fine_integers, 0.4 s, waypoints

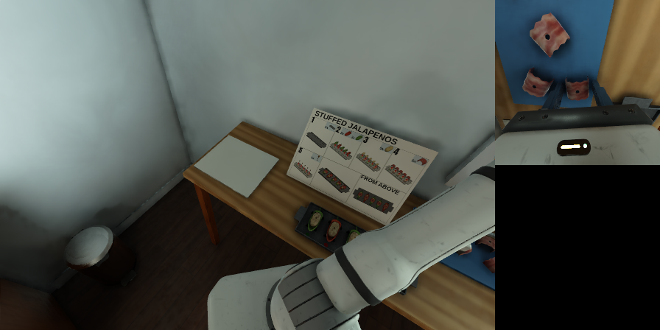R 182 -523 847, 0 0 -100, -84 55 0, 55. Base. Head -9 48. Camera 1 137 1568, 65 -11 -75, -16 -99 0
18159,-52298,84654,-14936,27615,-30,5520,0,0,0,-1602,8464

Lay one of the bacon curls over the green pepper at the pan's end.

18168,-52294,84541,-14931,27619,-42,3920,-6,-6,0,-1602,8464
